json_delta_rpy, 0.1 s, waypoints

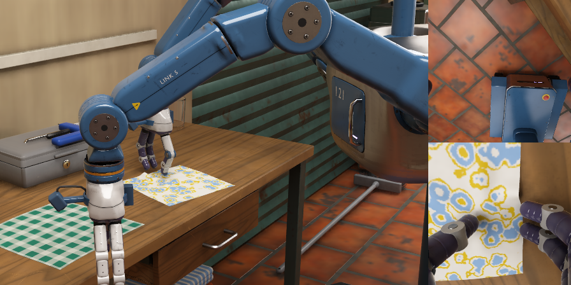R 498 -367 27, 1 0 -100, 48 -88 1, 38, tips 0 -29 145, 12 27 146, -12 27 147. L 660 225 70, 0 0 -100, 0 -100 0, 126, tips 0 75 145, 12 -74 147, -12 -74 147. Camera 717 1200 567, -21 -93 -29, -98 22 1

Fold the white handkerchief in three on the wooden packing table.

{"right": {"position": {"x": 0.9, "y": -1.0, "z": -10.9}, "rotation": {"roll": 0.2, "pitch": 0.0, "yaw": 0.1}, "thumb": {"thumb_x": 0.0, "thumb_y": 0.1, "thumb_z": 0.1}, "index": {"index_x": 0.0, "index_y": -0.1, "index_z": -0.3}, "middle": {"middle_x": 0.0, "middle_y": -0.4, "middle_z": 0.4}}, "left": {"position": {"x": 0.1, "y": 0.2, "z": 0.1}, "rotation": {"roll": 0.0, "pitch": -0.1, "yaw": 0.0}}}
